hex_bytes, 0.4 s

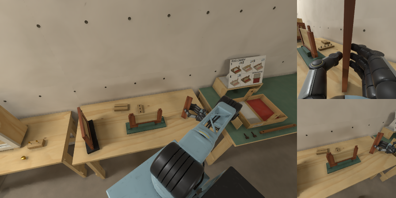R 366 1031 803, -79 0 61, 61 0 79, 18, tips 0 -23 176, 30 18 178, 0 17 178, -30 17 179. Camera 1180, 0 74 67, 100 0 0

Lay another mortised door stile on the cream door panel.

800800801800800800FFE80091C7918007667CB80073F7C98007907C4
